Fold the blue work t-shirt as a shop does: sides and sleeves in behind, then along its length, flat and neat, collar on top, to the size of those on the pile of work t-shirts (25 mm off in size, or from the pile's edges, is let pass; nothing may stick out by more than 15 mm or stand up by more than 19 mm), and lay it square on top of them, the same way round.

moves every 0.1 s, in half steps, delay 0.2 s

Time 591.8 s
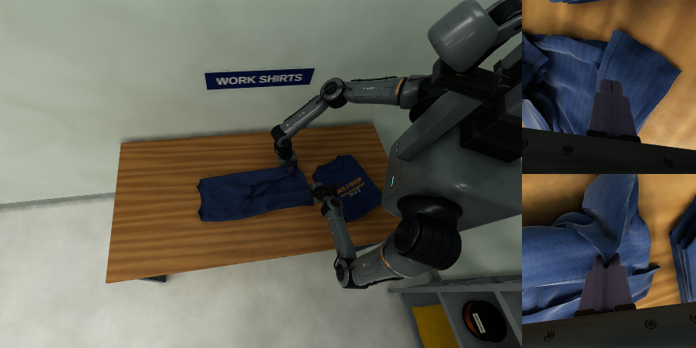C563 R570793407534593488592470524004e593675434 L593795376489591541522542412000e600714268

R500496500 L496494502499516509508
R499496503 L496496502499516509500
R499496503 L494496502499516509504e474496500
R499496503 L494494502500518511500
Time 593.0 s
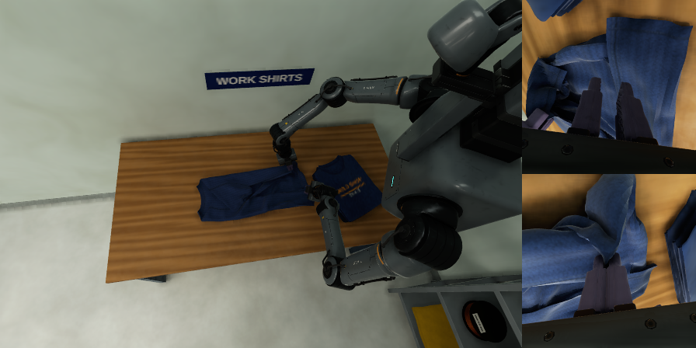C563 R569791408536593488592468524004e593673434 L590792378487588546474541413020e587711268

R498494501499500498500 L495498504499524513504
R499494503 L494498507499524513500e471490508
R497494503 L494500507500524515503
R497494503 L494500507500524515500
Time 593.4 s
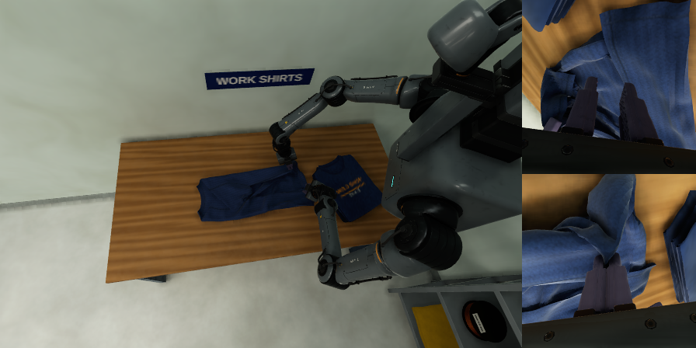C563 R568789409536592487591468524004e592673434 L588792379487587548455537419027e581710270

R499494503 L496502506500524515504
R501494502499500498500 L494502507500524515500
R499494503 L496502506499522513500
R497496503 L496502506499522513500
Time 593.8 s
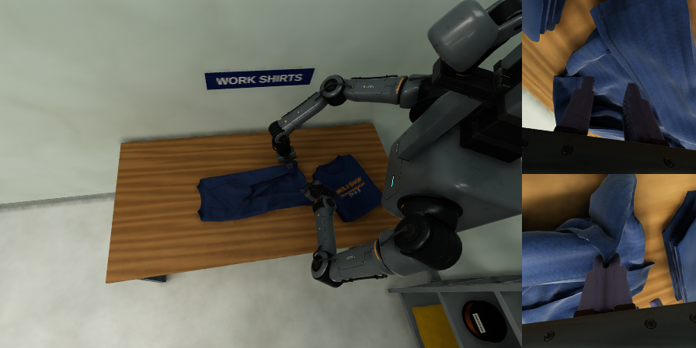C563 R568788409536592487591467524004e592672434 L587792380486585550436531429034e577708272

R499496503 L496504506500522515505
R499494503501500497500 L494504507500522515500
R499494503 L497504508499522513503
R498496501 L494504507499520513500e479490517
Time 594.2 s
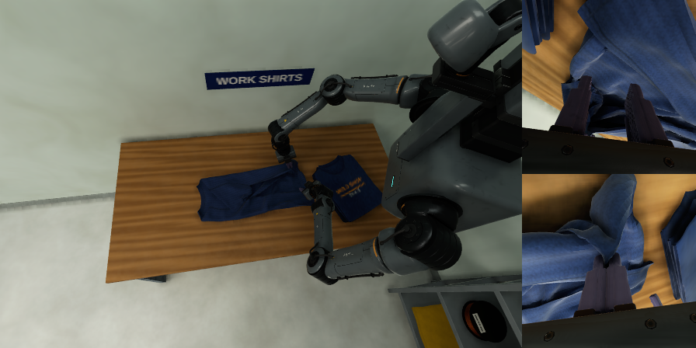C563 R568787410537592487591467524004e592671434 L586792382485584552422522441039e573707274

R499496503 L496506506499520513503
R499496503499502498500 L497506508499520513500
R499496503 L499506507500518511500
R501496502 L496506506500516511500
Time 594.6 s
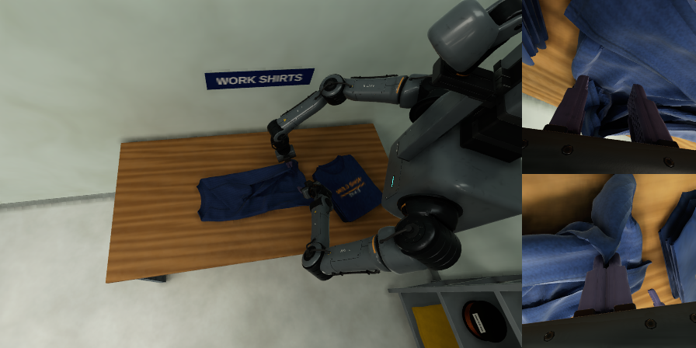C563 R567786410538592487591466524004e591671434 L585794383484583554412513454045e569705278

R499496503 L496506506498516512503
R499496503 L498504505500516511500
R499496503 L498504505499514509500
R500496500 L497506503499512507500
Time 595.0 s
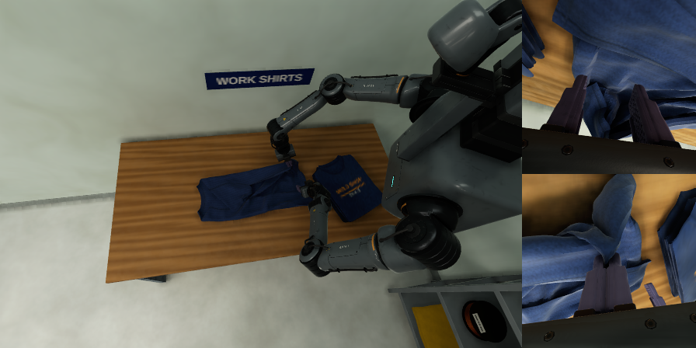C563 R567785411538591487591465524004e591670435 L584795385484582555406505466048e567704280

L500504504500510506500
R501498502499500498500 L501502502500506504500
R500500500 L501500502501502502505
L500500500500500500500
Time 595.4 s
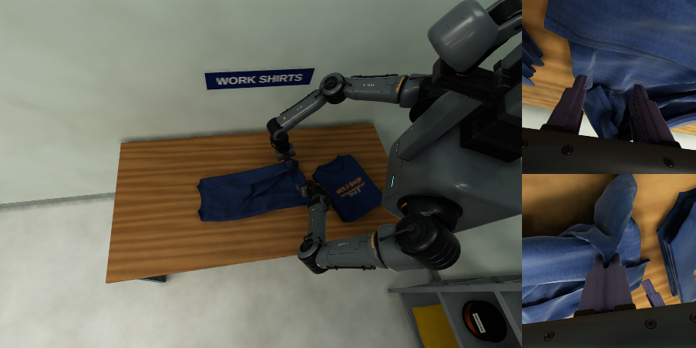C563 R567785411538591487591465524004e591670435 L584796385485581557403500474048e566703282

hold
hold
L500500500500500500497
hold
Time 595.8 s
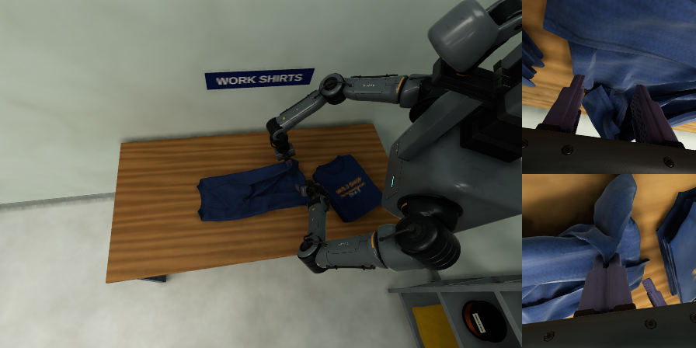C563 R567785411539591486591465524004e591670434 L584796386485581557403499475053e566703282

hold
R500498500 L497502508500500500495
R500496500 L495502513502500499495
R500496500 L492502518
R500496500 L492502518502500499497
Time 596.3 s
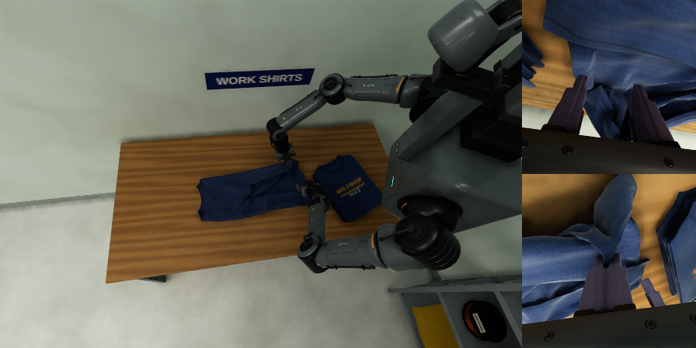C563 R567785411539591486591465524004e591670435 L583796387485581557403499475045e567703283

R500494500 L492502523
R500494500 L491504525
R500494500501500502500 L489506526503500501500
R502494499 L490506528503500501497
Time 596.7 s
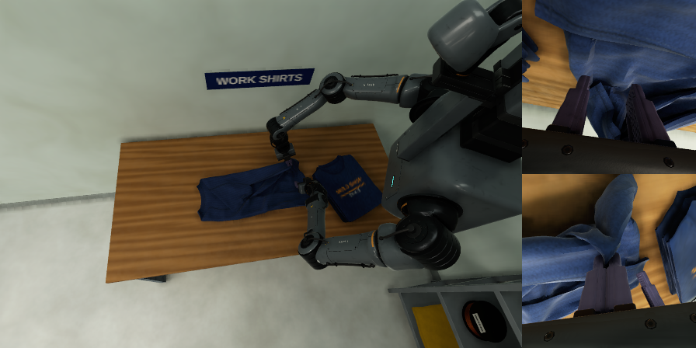C563 R567783411539591486591465524004e591669435 L581797391485580558403500475042e568704287

R502494499 L490506528503500501507e503498529
R500494500 L490506528
R500494500 L489508526
R502494499 L493506525
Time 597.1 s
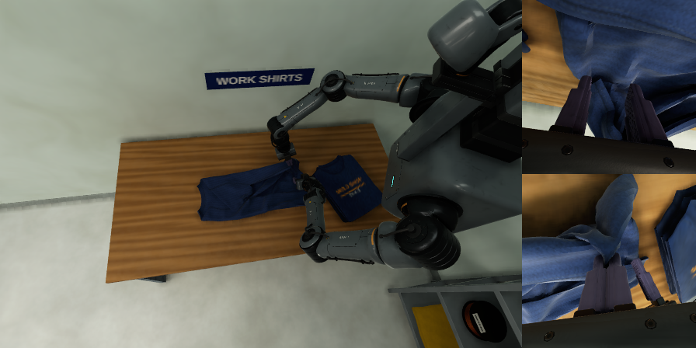C563 R567782411538592487591466524004e592668437 L579798397484579559403500475039e569704293

R502494499 L495506524
R500494500 L494508522
R500496500 L495508519502500499500
L495506515
